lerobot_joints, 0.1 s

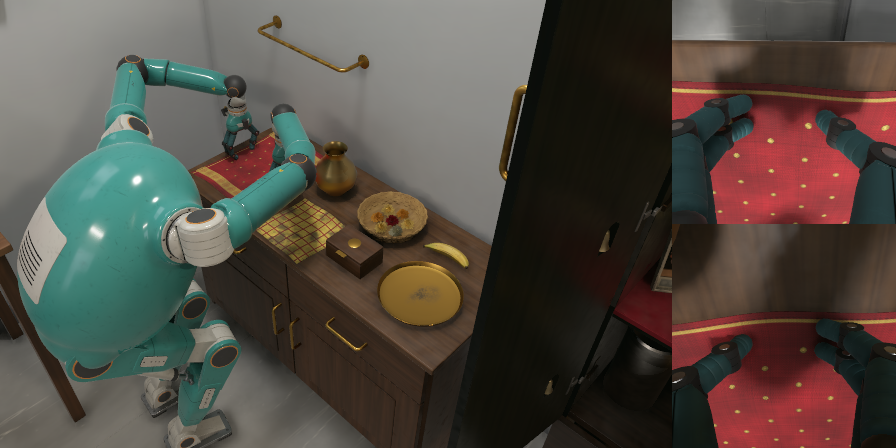R joints 124 10 -77 56 85 -87 -116, 536 159 17, 0 0 -100, -99 -14 0, 56, tips 0 -37 145, 12 36 146, -12 35 147. L joints 84 96 -56 108 -88 77 44, 497 387 17, 0 0 -100, 99 14 0, 55, tips 0 37 146, 12 -35 146, -12 -35 146. Torso joints 219. Base. Camera -191 -1200 1213, 41 62 -67, 83 -56 -1
{"right_j1.pos": 124.1, "right_j2.pos": 10.3, "right_j3.pos": -76.7, "right_j4.pos": 55.8, "right_j5.pos": 85.1, "right_j6.pos": -87.0, "right_j7.pos": -115.7, "right_grip.pos": 44, "right_thumb_x.pos": 0.0, "right_thumb_y.pos": -37.1, "right_thumb_z.pos": 145.1, "right_index_x.pos": 11.5, "right_index_y.pos": 35.6, "right_index_z.pos": 146.4, "right_middle_x.pos": -11.5, "right_middle_y.pos": 35.5, "right_middle_z.pos": 146.6, "left_j1.pos": 84.5, "left_j2.pos": 95.9, "left_j3.pos": -56.3, "left_j4.pos": 107.6, "left_j5.pos": -88.0, "left_j6.pos": 77.2, "left_j7.pos": 43.6, "left_grip.pos": 44, "left_thumb_x.pos": 0.0, "left_thumb_y.pos": 37.0, "left_thumb_z.pos": 145.5, "left_index_x.pos": 11.5, "left_index_y.pos": -35.5, "left_index_z.pos": 146.4, "left_middle_x.pos": -11.5, "left_middle_y.pos": -35.5, "left_middle_z.pos": 146.4, "t1.pos": 219.3, "forward.pos": 0.0, "left.pos": 0.0, "turn_left.pos": 0.0}

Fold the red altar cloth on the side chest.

{"right_j1.pos": 123.8, "right_j2.pos": 10.2, "right_j3.pos": -76.9, "right_j4.pos": 55.9, "right_j5.pos": 84.8, "right_j6.pos": -86.6, "right_j7.pos": -115.6, "right_grip.pos": 45, "right_thumb_x.pos": 0.0, "right_thumb_y.pos": -37.2, "right_thumb_z.pos": 145.1, "right_index_x.pos": 11.5, "right_index_y.pos": 36.6, "right_index_z.pos": 147.3, "right_middle_x.pos": -11.5, "right_middle_y.pos": 36.4, "right_middle_z.pos": 147.0, "left_j1.pos": 84.3, "left_j2.pos": 95.7, "left_j3.pos": -56.4, "left_j4.pos": 107.5, "left_j5.pos": -88.2, "left_j6.pos": 76.8, "left_j7.pos": 43.6, "left_grip.pos": 45, "left_thumb_x.pos": 0.0, "left_thumb_y.pos": 36.6, "left_thumb_z.pos": 145.7, "left_index_x.pos": 11.5, "left_index_y.pos": -36.6, "left_index_z.pos": 146.4, "left_middle_x.pos": -11.5, "left_middle_y.pos": -36.5, "left_middle_z.pos": 146.5, "t1.pos": 219.1, "forward.pos": 0.0, "left.pos": 0.0, "turn_left.pos": 0.0}
